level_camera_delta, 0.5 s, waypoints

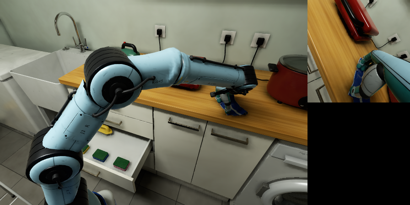R 333 497 604, 27 96 5, -6 -3 100, 65, tips 17 15 148, 25 98 149, 5 97 149, -15 98 144, -33 101 130. Camera 1000, -1 62 79, 100 2 0

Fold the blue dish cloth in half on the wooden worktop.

R502504494501500500529t502482500i500510500m500510500r500510500l500508499
